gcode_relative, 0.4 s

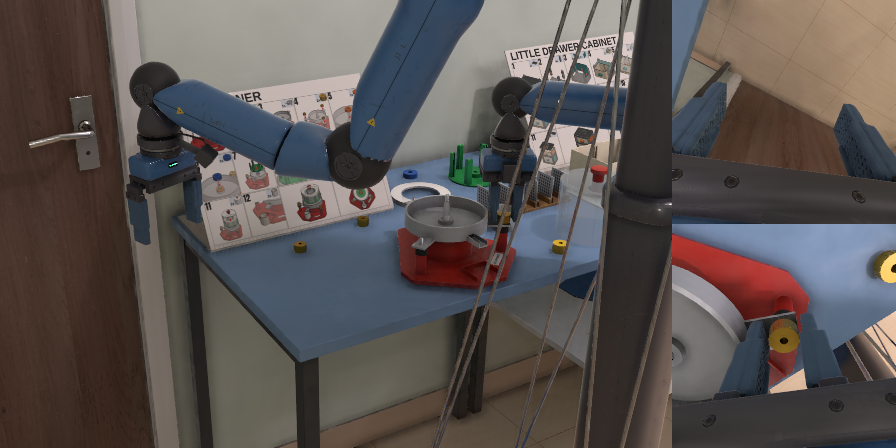R 209 -160 88, -1 0 -100, -77 -63 0, 30. L 499 397 177, 0 0 -100, 0 100 0, 94. Base. Camera -515 1176 749, 59 -69 -42, -76 -65 -1

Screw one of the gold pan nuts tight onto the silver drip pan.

T1 G91 G1 X0.0 Y0.1 Z-0.3 A0.0 B0.1 C19.0 S0.0
